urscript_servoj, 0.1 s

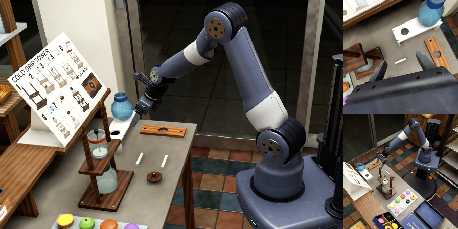R joints 55 36 91 18 23 -34, 393 -451 190, 39 -35 -85, -61 -79 4, 82. Torso joints 499. Base. Camera 583 888 1031, -19 -82 -53, -96 27 -7
servoj([0.9684, 0.6259, 1.5885, 0.3167, 0.3985, -0.5880])
rq_move(65)
set_torso([0.499])
set_base([0.000, 0.000, 0.0000])

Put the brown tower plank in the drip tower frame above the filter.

servoj([1.0429, 0.7311, 1.4527, 0.2375, 0.5649, -0.6065])
